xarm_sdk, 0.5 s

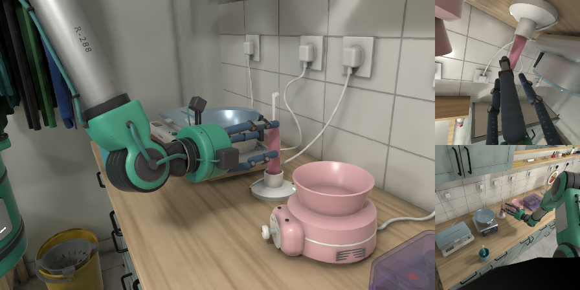R 738 261 144, 50 86 -12, -44 14 -89, 58. Camera 880 -399 388, -33 87 -35, 94 33 -7
arm.set_servo_cartesian([738.1, 260.5, 144.3, -97.8, 26.7, -34.0])
arm.set_gripper_position(385)

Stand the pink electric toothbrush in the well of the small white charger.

arm.set_servo_cartesian([709.3, 210.4, 172.4, -97.9, 26.7, -33.8])
